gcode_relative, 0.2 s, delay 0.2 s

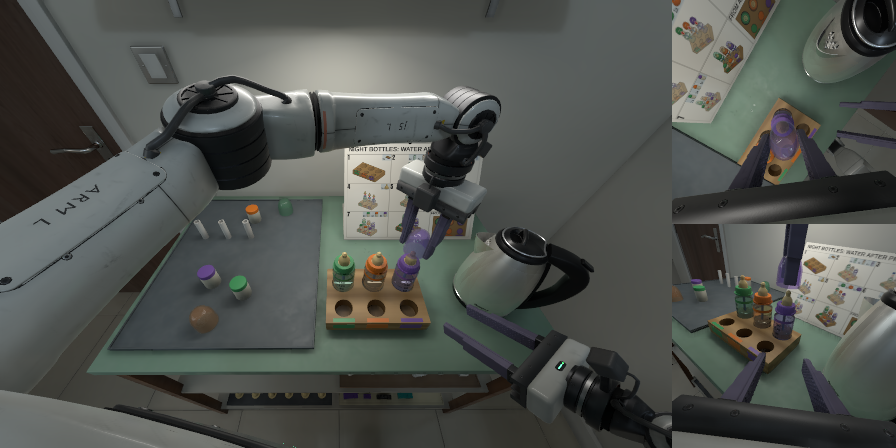R 394 -199 90, 63 61 -47, 69 -72 -1, 63. L 492 -87 195, -1 0 -100, -60 -80 0, 47. Base. Head 12 44. Camera 150 17 557, 70 15 -69, 21 -98 0

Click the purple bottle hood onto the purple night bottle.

T2 G91 G1 X0.0 Y0.0 Z0.0 A0.0 B0.0 C0.0 S44.9
